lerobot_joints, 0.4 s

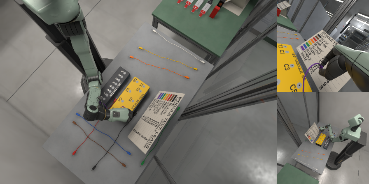R joints 39 22 114 58 -104 -46, 574 -154 200, 28 20 -94, 74 58 35, 0, tips 18 44 148, 22 70 151, 8 54 76, -13 52 67. Torso joints 656. Base. Camera 682 -191 1289, -14 17 -98, 76 65 0
{"j1.pos": 39.4, "j2.pos": 21.7, "j3.pos": 113.7, "j4.pos": 57.7, "j5.pos": -104.3, "j6.pos": -45.9, "grip.pos": 0, "thumb_x.pos": 17.8, "thumb_y.pos": 44.5, "thumb_z.pos": 147.9, "index_x.pos": 22.0, "index_y.pos": 70.1, "index_z.pos": 150.5, "middle_x.pos": 8.5, "middle_y.pos": 54.1, "middle_z.pos": 75.7, "ring_x.pos": -13.5, "ring_y.pos": 52.4, "ring_z.pos": 66.7, "t1.pos": 655.9, "forward.pos": 0.0, "left.pos": 0.0, "turn_left.pos": 0.0}

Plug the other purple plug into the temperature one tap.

{"j1.pos": 34.0, "j2.pos": 17.1, "j3.pos": 122.3, "j4.pos": 55.4, "j5.pos": -105.9, "j6.pos": -23.5, "grip.pos": 0, "thumb_x.pos": 25.8, "thumb_y.pos": 78.5, "thumb_z.pos": 131.9, "index_x.pos": 28.3, "index_y.pos": 34.3, "index_z.pos": 132.6, "middle_x.pos": 8.5, "middle_y.pos": 53.7, "middle_z.pos": 75.2, "ring_x.pos": -13.5, "ring_y.pos": 51.4, "ring_z.pos": 67.7, "t1.pos": 655.9, "forward.pos": 0.0, "left.pos": 0.0, "turn_left.pos": 0.0}
